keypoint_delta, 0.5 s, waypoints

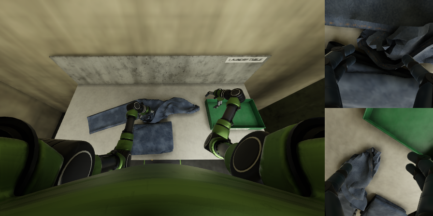R 408 785 465, -10 99 14, 57 17 -80, 99, tips 0 -59 146, 12 58 147, -12 57 147. L -136 901 374, 0 100 0, 94 0 34, 85, tips 0 52 146, 12 -50 147, -12 -50 147. Base. Head 0 63. Camera 985, 0 89 45, 100 0 0

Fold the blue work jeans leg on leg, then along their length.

R500500500497499504502501496t500500500i500500500m500500500 L500557497495499499504499503t500500500i500500500m500500500 B500500500
